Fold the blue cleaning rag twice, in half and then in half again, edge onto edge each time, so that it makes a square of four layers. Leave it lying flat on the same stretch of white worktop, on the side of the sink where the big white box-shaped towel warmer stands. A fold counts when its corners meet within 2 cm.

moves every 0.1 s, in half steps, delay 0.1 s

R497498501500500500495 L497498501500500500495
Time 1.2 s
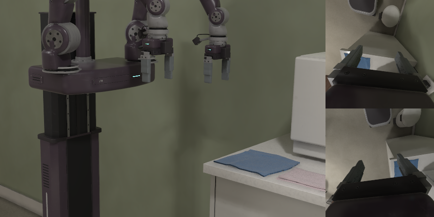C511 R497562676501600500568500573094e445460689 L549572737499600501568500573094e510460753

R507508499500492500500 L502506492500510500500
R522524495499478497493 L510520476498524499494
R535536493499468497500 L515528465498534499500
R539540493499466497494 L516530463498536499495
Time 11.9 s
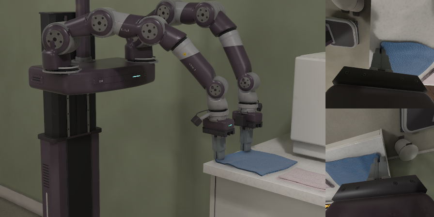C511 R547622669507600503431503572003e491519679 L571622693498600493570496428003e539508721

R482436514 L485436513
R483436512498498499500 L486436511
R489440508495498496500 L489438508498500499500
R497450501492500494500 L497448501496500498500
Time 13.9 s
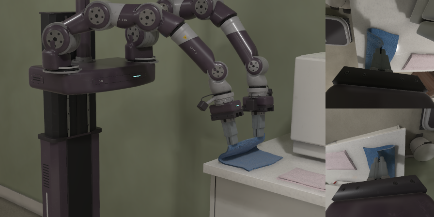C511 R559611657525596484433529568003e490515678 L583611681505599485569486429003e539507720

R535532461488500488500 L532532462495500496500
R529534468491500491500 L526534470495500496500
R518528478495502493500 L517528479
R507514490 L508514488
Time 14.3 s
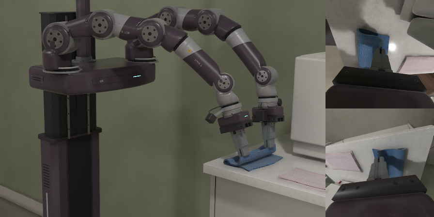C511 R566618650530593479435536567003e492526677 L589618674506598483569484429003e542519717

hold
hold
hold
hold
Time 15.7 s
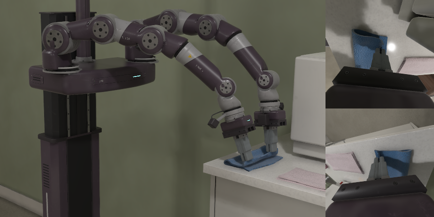C511 R568620648531593478436537567003e492531676 L590620673507598483569483430003e542522717

R498512499
L498502499
hold
hold
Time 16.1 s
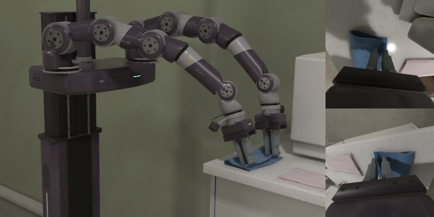C511 R568622648531593478436537567016e492533676 L591622673507598483569483430016e542524717

hold
R498498499
hold
L495496502
hold
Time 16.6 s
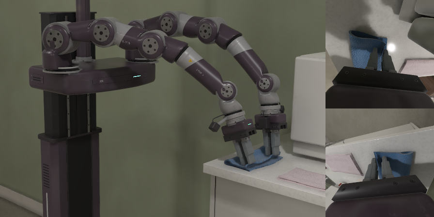C511 R568622648531593478436537567016e492533676 L591622673507598483569483430016e542524717

hold
hold
R500482496500500500508 L502482496500500500508
R502466492500500500510 L503466495500500500510
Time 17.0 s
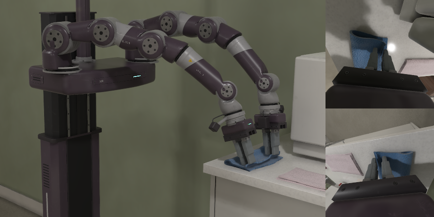C511 R568622648531593478435537567017e492533676 L590622673507598483569483430016e542523717

R498456495502500501500 L496456505
R488458501503500504500 L484454519501500503500
R478458505505506503500 L479462530500490504500
R468464502508516502500 L478478531499480506500
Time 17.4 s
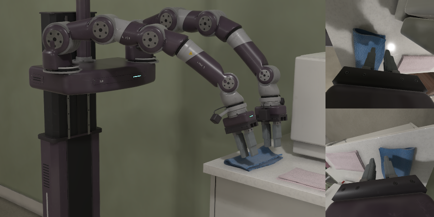C511 R568613647530593479435535567026e492524675 L590613675507598483570483430026e541513718

R458472495508522502500 L482490527499472506500
R446478487508526502500 L484496523498466508500
R435482479509530500500 L486496520498464508500
R426486473509530500500 L486498520498462508500
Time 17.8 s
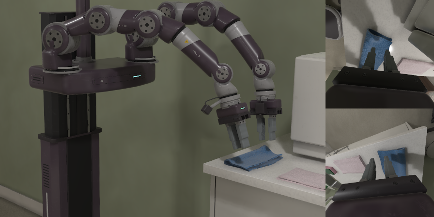C511 R559608646526595480447531579026e488512673 L586612680505598483584486447026e541508721

R419486469508530502500 L487498518498462508500
R416488467508528502500 L488498516497462510500
R413490464507528499500 L491498513496464507500
R411490463507530499500 L492500512496464507500
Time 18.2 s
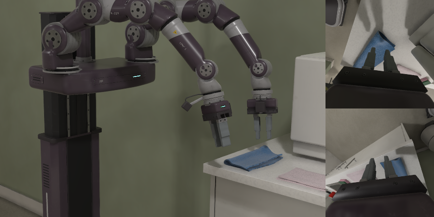C511 R543606639522596481466526590026e481502668 L584612684504598483596491473026e541506722

R414490467508530502500 L495498511498464508500
R417488468508530502500 L497498510498462508500
R421488470508528502500 L499498506496462507500
R426486473508528502500 L503498504496462507503
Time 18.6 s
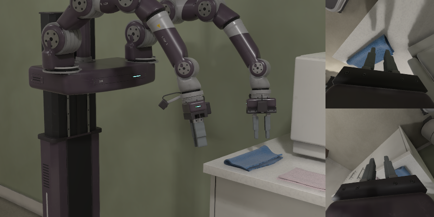C511 R525603632519597482486521597026e473495663 L584612686504598482600496500026e541506724

R428486474508530502500 L504498502496464507500
R428486474509530500500 L504498500496464507500
R427486475509530500500 L507498499496464509500
R427486475506528501500 L508498497496464509500
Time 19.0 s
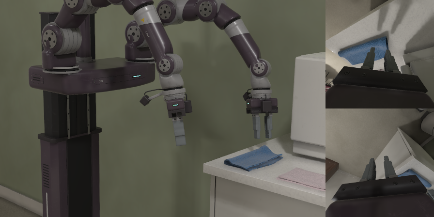C511 R511601626515598485507514599026e466489659 L585612686504598480596502528029e542506724

R430486475506528501500 L509498495498462508500
R430486475509530500500 L512498495498462508500
R429486476509530500500 L512498493496464507500
R429486476508528502500 L515498492496464507500
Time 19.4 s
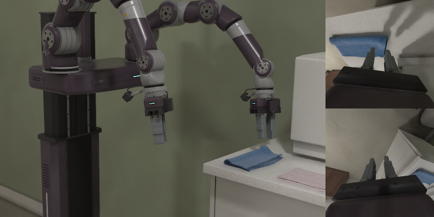C511 R496598620513598487528509596026e457484655 L588612685503598480584509553029e543509724

R429486476508528502500 L519496489496464507500
R434488476506526501500 L517498488496466507500
R458492486504518500500 L511498492498478504500
R484496497
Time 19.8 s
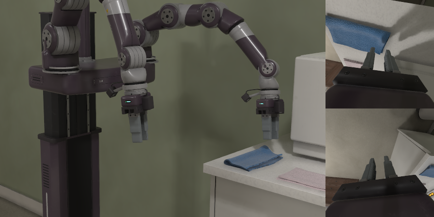C511 R482596615511599490546504589026e450482652 L592612682503598478568514572029e545512724

hold
hold
hold
hold
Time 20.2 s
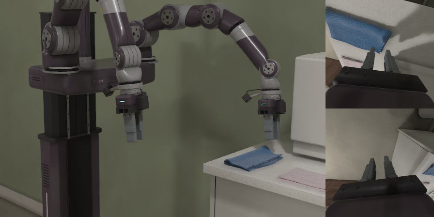C511 R482595615510599491547503588026e450482652 L592612682503598479567514573029e545512724

L501520503495506496500
L503542504491512491500
L503550504493512492500
L502546501495508496500
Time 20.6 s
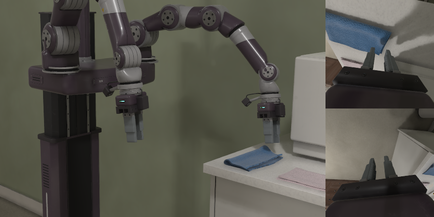C511 R482595615510599491547503588026e450482652 L592618682505597475571514569029e546517724

L499538502497504496500
L497528501
L497514501
L497504501
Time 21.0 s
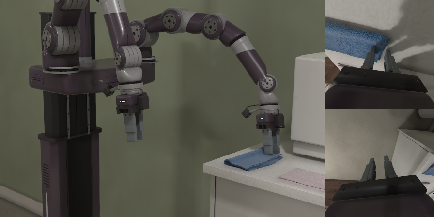C511 R482595615510599491547503588026e450482652 L593625682506596473574514566029e546522724

hold
hold
L497504501500500500491
L497506501
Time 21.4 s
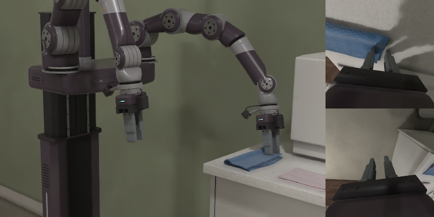C511 R482595615510599491547503588026e450482652 L593625682507596473574513566025e546522724

hold
hold
L497506501500500500490
hold
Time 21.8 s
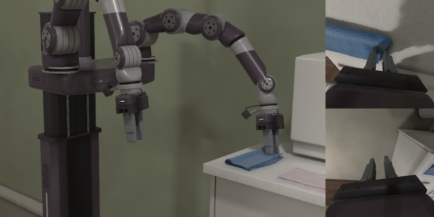C511 R481595615510599491547503588026e450482652 L593625682507596473574514566013e546522724

L498508504502500501497
hold
L499508502500500500495
L498508504500500500495
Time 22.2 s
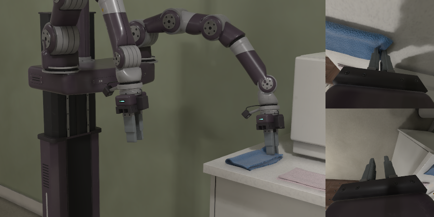C511 R481595615510599491547503588026e450482652 L593625682506596473573514566007e547522724

L496508503
hold
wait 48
L488482492504500495500
L478456482507500490500
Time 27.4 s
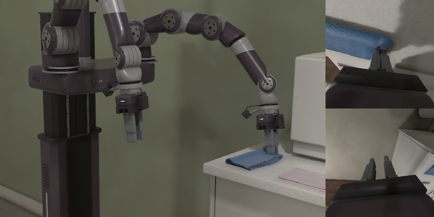C511 R482595615510599491547503588026e450482652 L593625682506596473573514566006e546520723

L469442473510500485500
R496498500 L461444470512500486500
L457452465515500483500
L455462460518500478490
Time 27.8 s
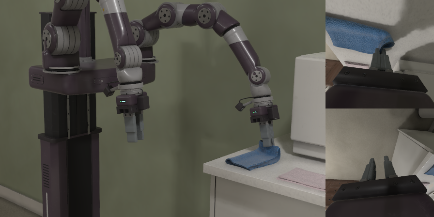C511 R482595614510599491547503588026e450482652 L586614676516597480574501567005e537508717

L454470457519500476500
L452476457519500476500
L451486458519500476500
L453498459519500476500
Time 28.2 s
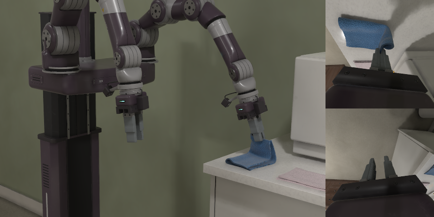C511 R482595614510599491547503588026e450482652 L577609667533594493573479566004e525505707

L457510461519500476500
L462518468516500477500
L476516481510500485500
hold
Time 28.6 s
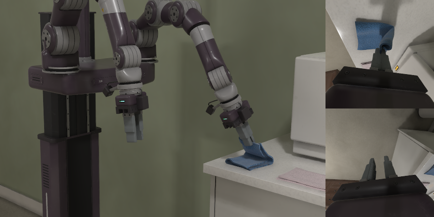C511 R481595614510599491547503588026e450482652 L569611659548588505568460562004e516512699

R500498504
hold
hold
hold
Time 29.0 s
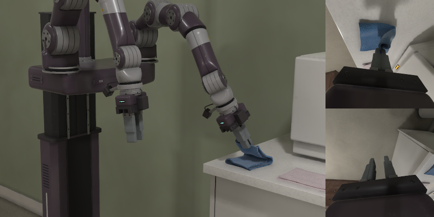C511 R481595615510599491547503588026e450482652 L568611659549587505567459561004e516513699

hold
L500500504
L502500505
hold
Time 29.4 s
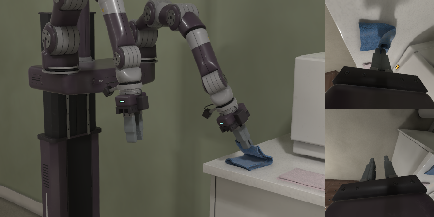C511 R481596614510599491547503588026e450482652 L569611659549587505567459561004e516513699

hold
hold
L486502488504500497500
L474508476504500495500
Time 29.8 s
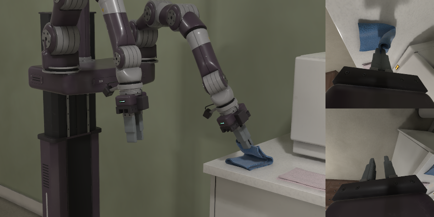C511 R482595614510599491547503588026e450482652 L569612659549587505567459561004e515514698

L471518472504500493500
L473524478504502493500
L479530483503502495500
L487530491502500496512
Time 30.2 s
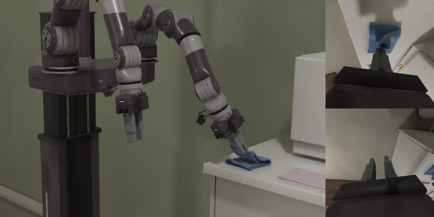C511 R481596614510599491547503588026e450482652 L563616653552585508566454560004e511521694

L493520496
L496506500
hold
hold
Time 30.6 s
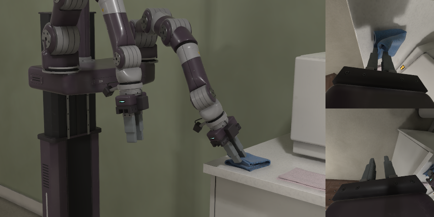C511 R481596614510599491547503588026e450482652 L562620652553584509565453559016e510525693

hold
L491484496499500502512
L485472490497500505518
L490460493488500514500
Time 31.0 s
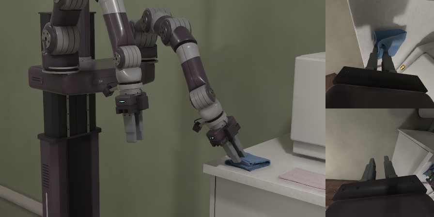C511 R482596614510599491547503588026e450482652 L561618651553585509565453560034e509522693

L500458504484500523503
L506470519485498531500
L506488534488496534500
L503498548491496536500
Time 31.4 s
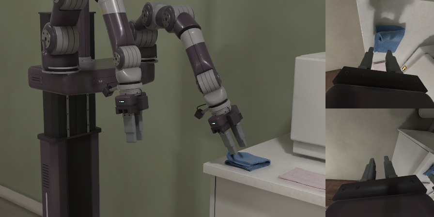C511 R481595614510599491547503588026e450482652 L560611652537593500571472564037e516511699

L500500558493496537503
L498502555495496538500
L495508542496496536500
L495532524497498523500
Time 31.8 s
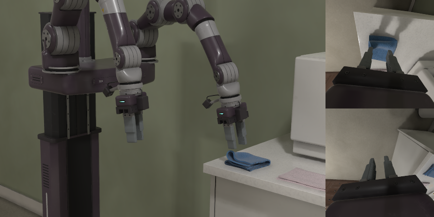C511 R481595614510599491547503588026e450482652 L560612662512599496574494567040e524507705

L497554510
L498556504499500502500
L499544502
L499524502
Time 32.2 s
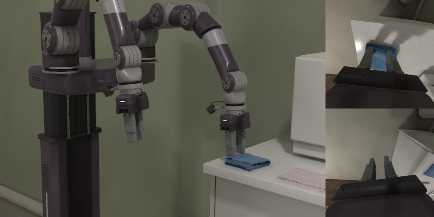C511 R482596614510599491547503588026e450482652 L559622664505600495574500567040e527515704

hold
L498506504
hold
L498502504
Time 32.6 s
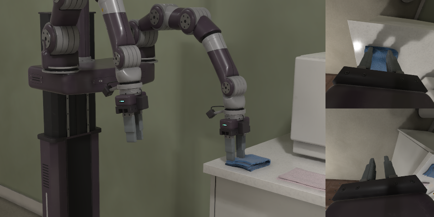C511 R481595615510599491547503588026e450482652 L559623664505600495574500567040e527516704

L498478504
L498450504
L500432504
L499428511
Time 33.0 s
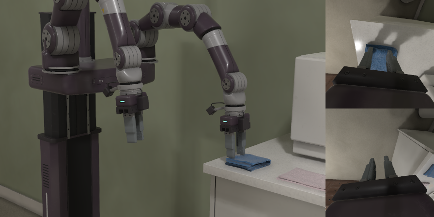C511 R482596614510599491547503588026e450482652 L559617664505600495574500567040e526509706

L504430524
L507434539498500499500
L513442555
L516450568498500499500
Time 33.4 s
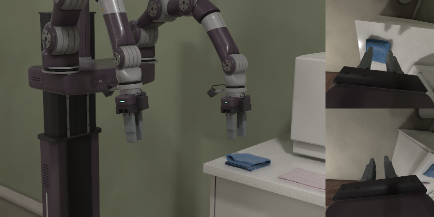C511 R481596614510599491547503588026e450482652 L560603670506600493574500567040e525495712

L518458578
L520464586501500498500
Re500502500 L520472595501500498500e514456549
L520480590
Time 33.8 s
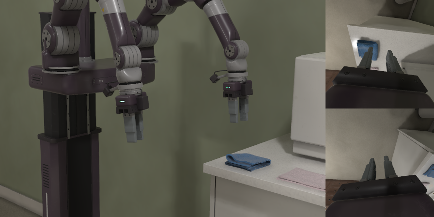C511 R482596615510599491547503588026e450482652 L564595686507599492574500567040e527485723

L513488560
hold
hold
hold
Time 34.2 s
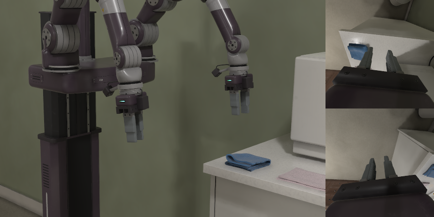C511 R482595615510599491547503588026e450482652 L566593696507599492574500567040e528482727

R497498501
L498498504
hold
L498498504
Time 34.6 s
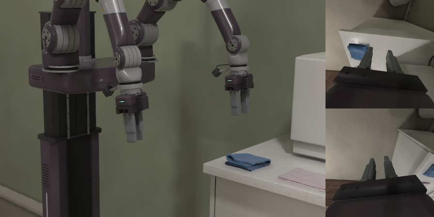C511 R481595615510599491547503588026e450482652 L566593696507599493574500567040e528482727

hold
hold
L494512468501500498497
L487526431
L484532414501500498500
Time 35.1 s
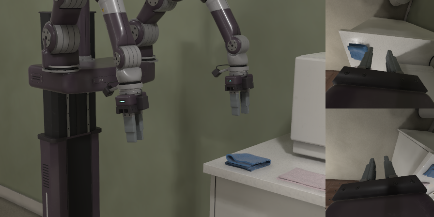C511 R481595615510599491547504588026e450482652 L566595692507599493574499567037e528486722

L484532414501500498496
L485530417
L485530417499500497497
L485532417500500496500
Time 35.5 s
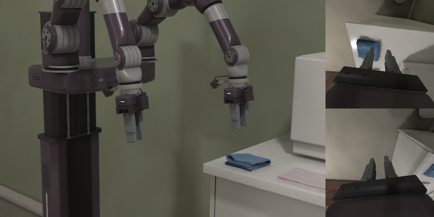C511 R481596614510599491547503588026e450482652 L563602673508600495574497567030e526497711

L483532416
L483532416501500498500
L485530421501500498500
L490520453
